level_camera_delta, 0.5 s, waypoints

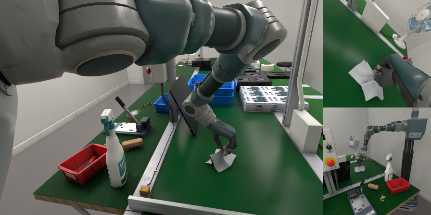R 208 433 631, 2 100 -1, 98 -2 -19, 0, tips 15 43 122, 21 56 125, 4 53 124, -12 50 122, -28 51 109. Camera 485, -3 36 93, 100 7 0

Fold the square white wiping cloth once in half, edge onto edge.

R500461500500500500500t501510496i499491497m500499500r500500500l500500500
